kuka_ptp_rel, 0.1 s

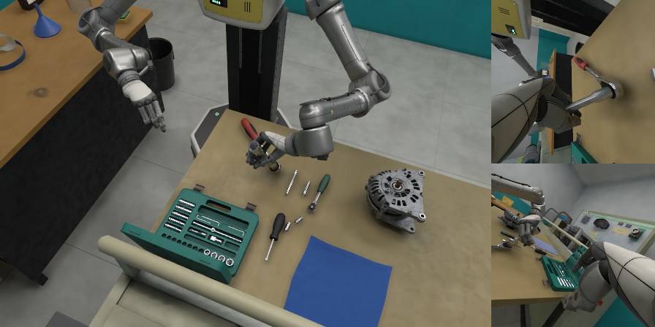R joints 30 45 -45 124 38 -34 19, 584 -38 153, 29 47 -84, 49 68 55, 33, tips 13 17 134, 16 85 135, 7 47 80, -11 43 71. L joints 20 49 -10 108 102 -87 -114, 554 265 85, 46 -46 -76, 71 70 1, 0, tips 18 -45 134, 25 -56 136, 6 -55 135, -11 -56 131. Torso joints 680. Camera 1195 484 993, -55 -22 -80, -38 92 1

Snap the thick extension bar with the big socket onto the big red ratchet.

R: GRIP(32.8)
L: PTP_REL {A1 2.72, A2 -0.35, A3 -2.71, A4 -1.68, A5 -0.92, A6 -1.76, A7 3.11}
L: SET_thumb({thumb_x 0.2, thumb_y -4.0, thumb_z -1.4})
L: SET_index({index_x -0.5, index_y 2.2, index_z -0.9})
L: SET_middle({middle_x 0.0, middle_y 2.1, middle_z -0.6})
L: SET_ring({ring_x 0.0, ring_y 2.0, ring_z 0.0})
